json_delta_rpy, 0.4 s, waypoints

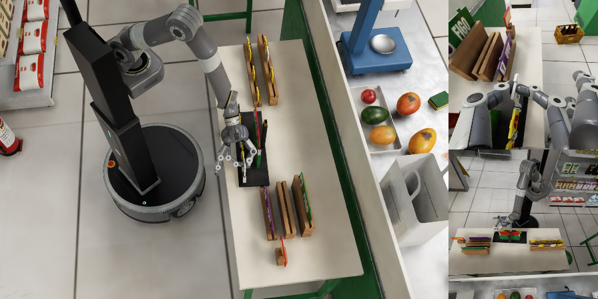R 133 -605 142, -34 -70 -63, -85 51 -10, 0, tips 0 -26 174, 30 103 172, 0 -5 165, -30 103 172. Base. Camera -464 -1206 1798, 31 37 -87, 75 -66 -1

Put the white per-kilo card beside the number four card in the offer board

{"arm": {"position": {"x": -0.2, "y": -0.5, "z": -28.4}, "thumb": {"thumb_x": 0.0, "thumb_y": 19.8, "thumb_z": -9.0}, "index": {"index_x": 0.0, "index_y": 0.1, "index_z": -0.1}, "middle": {"middle_x": 0.0, "middle_y": -13.9, "middle_z": -8.6}, "ring": {"ring_x": 0.0, "ring_y": 0.1, "ring_z": -0.1}}}
